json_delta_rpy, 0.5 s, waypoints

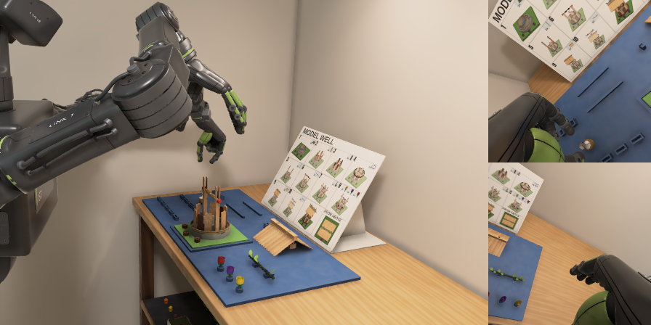R 426 9 393, 0 0 -100, 100 0 0, 96, tips 15 -12 123, 21 106 124, 4 106 125, -13 107 122, -28 104 102. L 468 537 182, -26 13 -96, -93 -29 21, 13, tips 15 -27 125, 15 -66 126, 7 -44 74, -10 -41 66, -21 -39 60. Base. Camera 329 -1023 601, 16 95 -26, 99 -15 4

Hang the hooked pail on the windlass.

{"right": {"position": {"x": 0.2, "y": -0.2, "z": -0.1}, "thumb": {"thumb_x": -0.1, "thumb_y": 0.0, "thumb_z": 0.0}}, "left": {"position": {"x": -4.8, "y": 67.0, "z": -49.8}, "rotation": {"roll": 0.1, "pitch": -0.2, "yaw": 0.0}, "thumb": {"thumb_x": 0.0, "thumb_y": -0.1, "thumb_z": 0.0}, "index": {"index_x": -0.1, "index_y": 0.2, "index_z": 0.0}, "middle": {"middle_x": 0.0, "middle_y": 0.0, "middle_z": 0.1}, "ring": {"ring_x": 0.0, "ring_y": 0.0, "ring_z": 0.1}, "little": {"little_x": 0.2, "little_y": 0.0, "little_z": 0.1}}, "base": {"forward": 0.0, "left": -0.1, "turn_left": 0.0}}
